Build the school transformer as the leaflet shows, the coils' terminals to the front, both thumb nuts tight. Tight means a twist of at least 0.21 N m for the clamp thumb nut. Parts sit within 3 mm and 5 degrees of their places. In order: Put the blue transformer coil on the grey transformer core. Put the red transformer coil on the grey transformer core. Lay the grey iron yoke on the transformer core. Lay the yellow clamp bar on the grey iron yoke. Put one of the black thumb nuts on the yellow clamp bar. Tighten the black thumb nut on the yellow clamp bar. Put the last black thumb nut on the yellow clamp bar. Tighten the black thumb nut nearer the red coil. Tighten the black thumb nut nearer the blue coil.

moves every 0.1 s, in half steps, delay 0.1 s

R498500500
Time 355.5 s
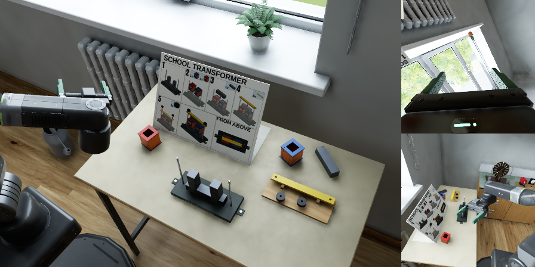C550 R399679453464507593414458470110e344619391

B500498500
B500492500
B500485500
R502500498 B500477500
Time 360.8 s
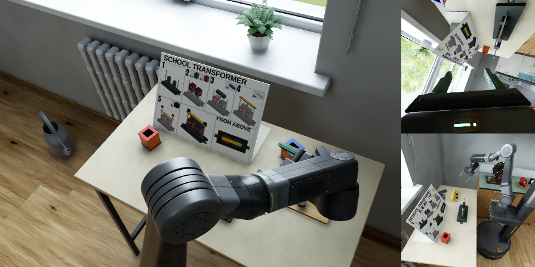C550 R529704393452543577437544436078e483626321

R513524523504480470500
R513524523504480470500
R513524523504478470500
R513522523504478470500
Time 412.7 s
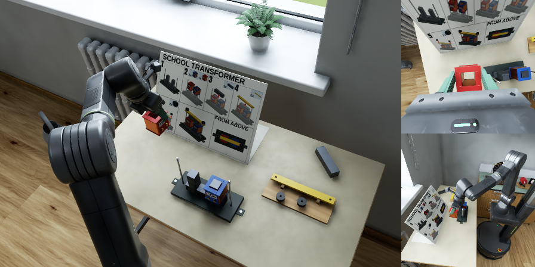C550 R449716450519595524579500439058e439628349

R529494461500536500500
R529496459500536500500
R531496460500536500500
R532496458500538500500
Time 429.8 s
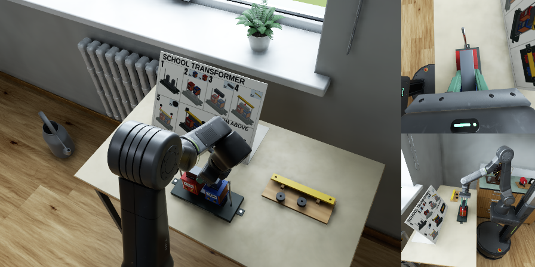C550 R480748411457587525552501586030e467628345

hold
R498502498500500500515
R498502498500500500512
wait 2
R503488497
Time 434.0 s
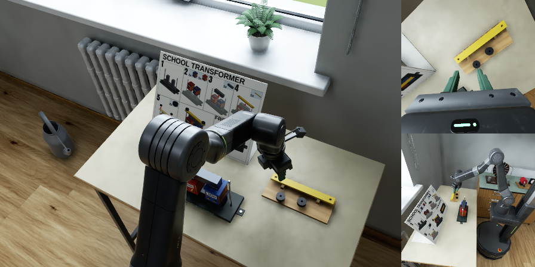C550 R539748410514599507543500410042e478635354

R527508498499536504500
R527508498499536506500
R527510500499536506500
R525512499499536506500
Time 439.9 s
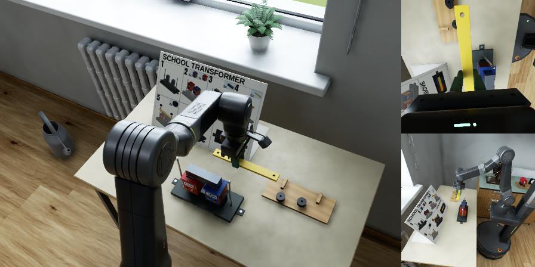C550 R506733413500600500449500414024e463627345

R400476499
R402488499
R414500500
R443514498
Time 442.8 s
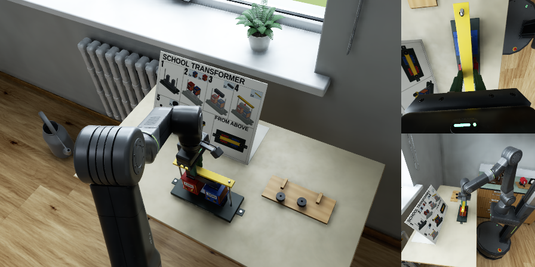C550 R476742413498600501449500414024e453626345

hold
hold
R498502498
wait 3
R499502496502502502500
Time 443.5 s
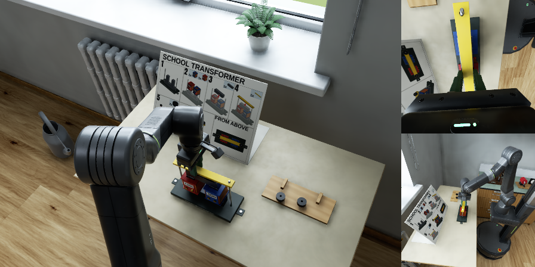C550 R476742413497600501449500414023e453626344

hold
R498502498502500502500
hold
R500500498502498502500
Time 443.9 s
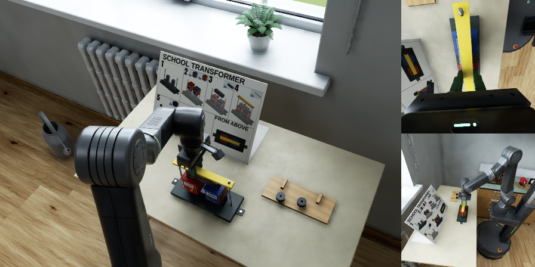C550 R476743413496600502449500414023e453626344

hold
hold
hold
R500500498500500500514
R500500498500500500513
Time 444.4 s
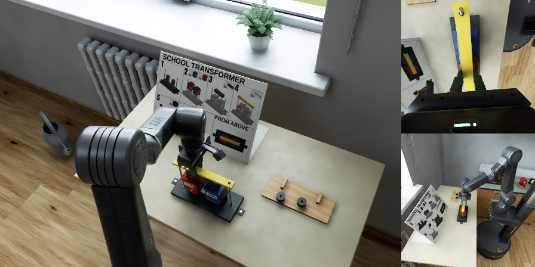C550 R476743413494600503449500414023e453626344

hold
hold
R502488498
R507468497
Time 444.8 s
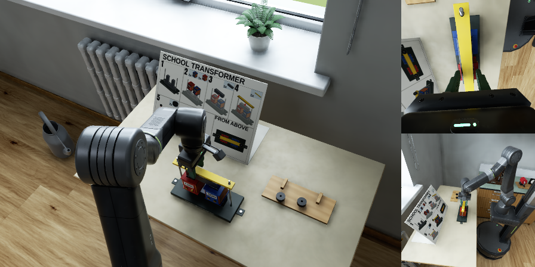C550 R476743413495600503449500414036e453626344

R522456495500496500505
R543458491500486500500
R564466489500476498500
R576474488500470498500
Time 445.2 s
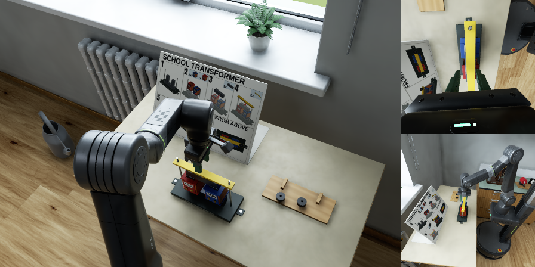C550 R483734412495600503456500410036e454625340

R581482487500466498500
R581490487500464498500
R579498487498464498500
R576508488499464496500
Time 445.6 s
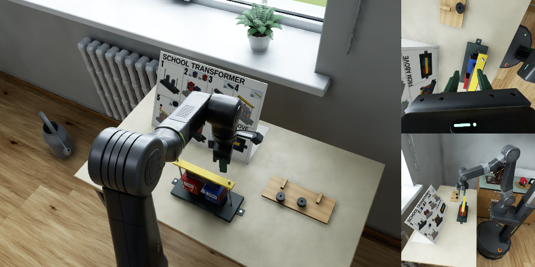C550 R503731409495600501484501401041e462626341

R572520487501464496500
R568530488500464498500
R566540488500464498500
R564548489501464496500
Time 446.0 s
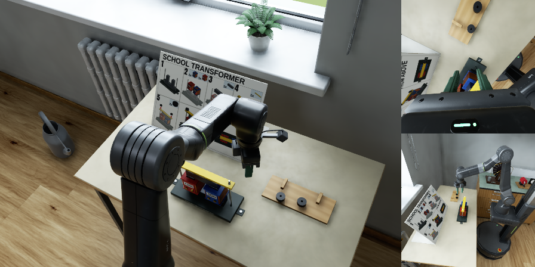C550 R517736407496600500508501400041e468628345

R562554489501464496500
R561558491500464498500
R559558491500466498500
R557558490501466496500
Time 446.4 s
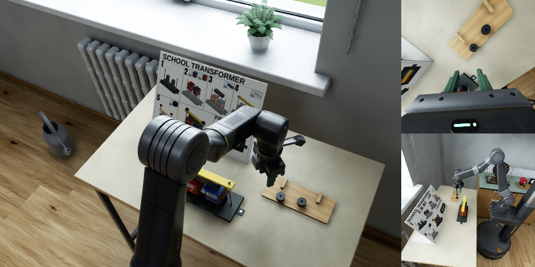C550 R533750405498600500538501408041e480636354

R549556490501466496500
R534554493500470498500
R519548496500478498500
R509538498500488498500
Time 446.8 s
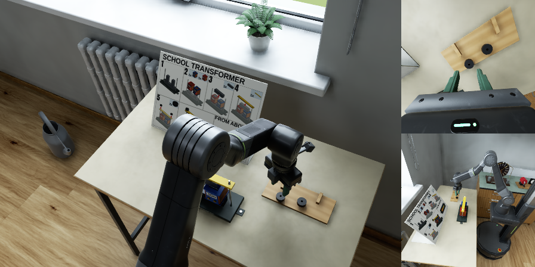C550 R541761404499600500557501418041e487641358

R502524498500496498500
R498510498
hold
hold
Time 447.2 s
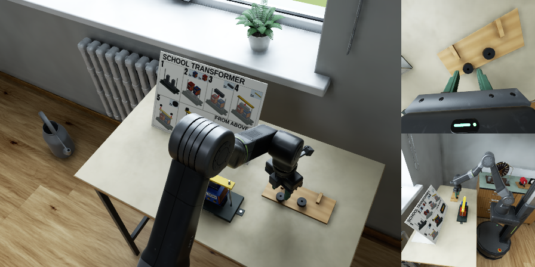C550 R541766403500600500560500420041e489644361

hold
R500514500
R502528500
R502530500
R500526500
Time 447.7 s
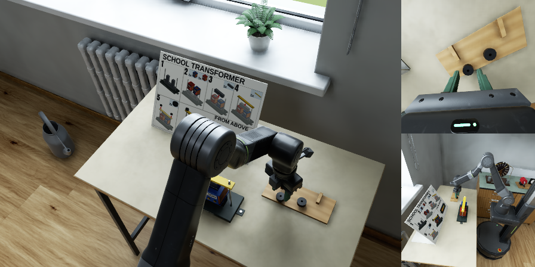C550 R542770404500600500559500420041e491646363

R498522498
R498518498
R498510500
R498502500
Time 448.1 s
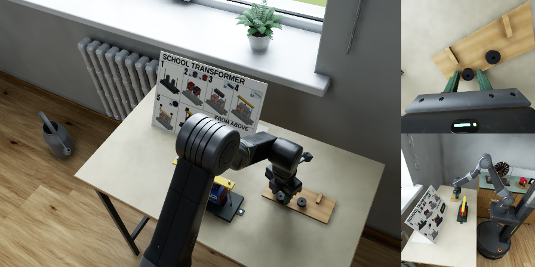C550 R542775404500600500559500420041e492648364

hold
R500498498500498500460
hold
hold
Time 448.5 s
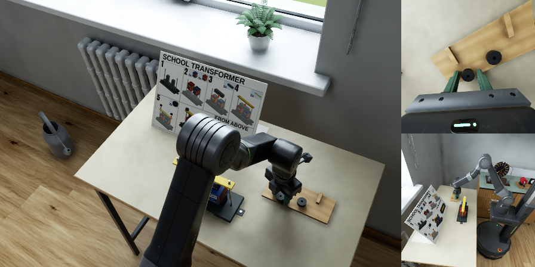C550 R542775404500600500560500420041e492648365

R498498500
hold
hold
R498496498
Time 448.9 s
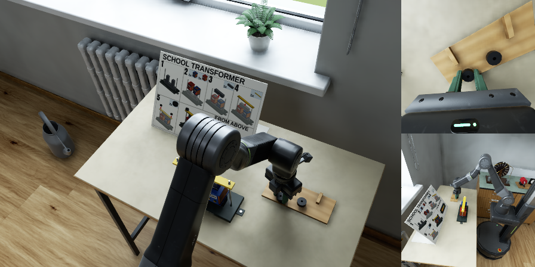C550 R542775404500600500560500420027e492648365

R498484498
R498470500
R498454500
R500446500
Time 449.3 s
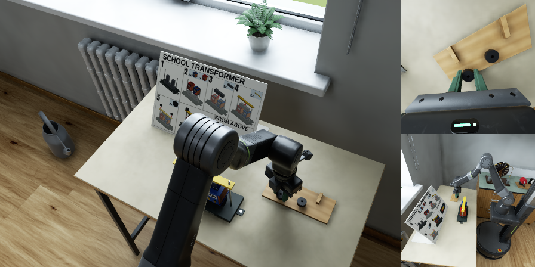C550 R542769404500600500560500420027e490645362

R500450498
R498464498
R498482500
hold
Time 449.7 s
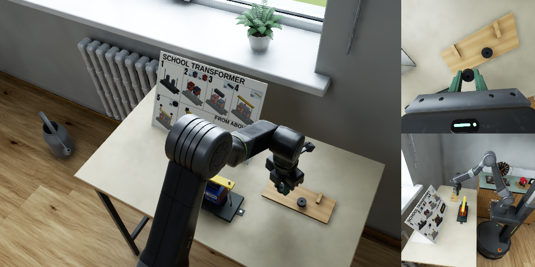C550 R542761404500600500560500420027e488642359

hold
hold
R488484497500496500500
R475468494500490500500
R460452493500480500500
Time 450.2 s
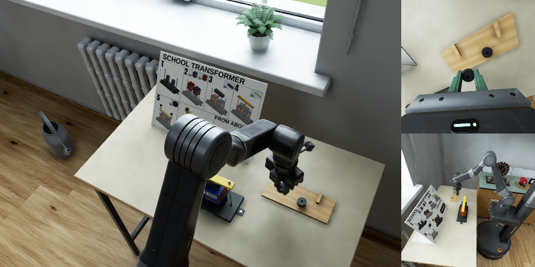C550 R540759404500600500562500422027e485640357

R453444492500472500500
R448438493500468500500
R446436492500466500500
R446436492500466500500
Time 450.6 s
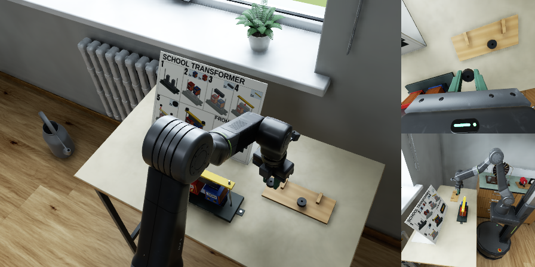C550 R530747402500600500577500437027e475632349

R446436492500466502500
R446434492500466502500
R445436490498466500500
R443444490498466500500
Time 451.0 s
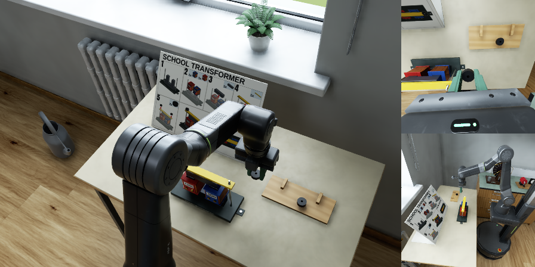C550 R518732401500600500591500459027e465625339

R441454491500468502500
R439474491500470502500
R442496491500472500500
R460514493500480500500
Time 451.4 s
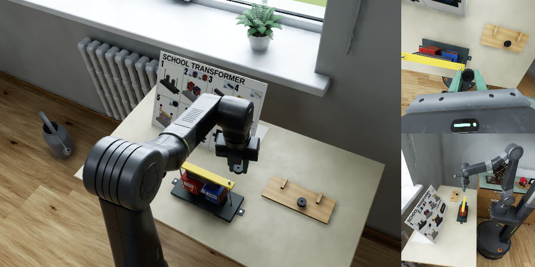C550 R505725399500600499598500482027e458622331

R482520496500488500500
R494514499
hold
hold
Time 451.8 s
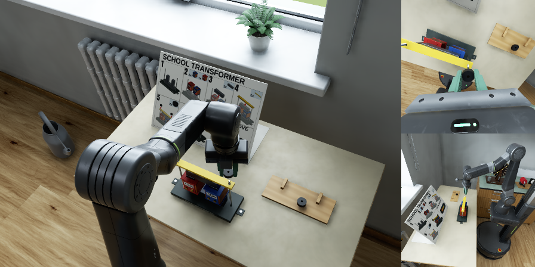C550 R501728399500600499600499490027e458622332

hold
R500510498
R500522498
R502524498
R500522498
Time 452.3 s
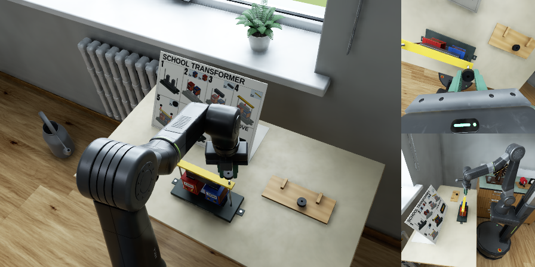C550 R501731399500600499600499490027e459623334

R500516498502500502500
R500510498502498500500
R500508498500488500500
R498506500500476500500
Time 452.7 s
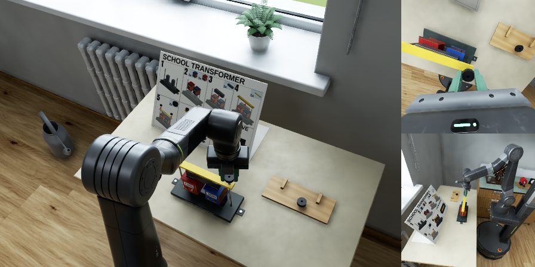C550 R501734399500600500600500491027e459623335

R498504500500472500500
R498502498500472500500
R498502498500472500500
R500502498500472500500
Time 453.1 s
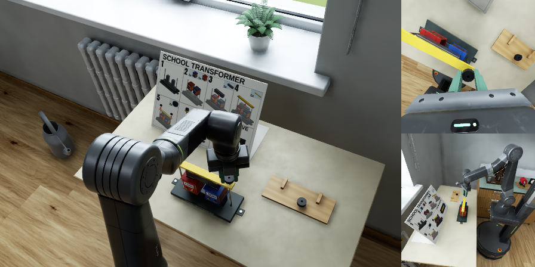C550 R501736399500600500599500510027e459624336

R500504498500472500500
R500504498500474500500
R500502498500484500500
hold
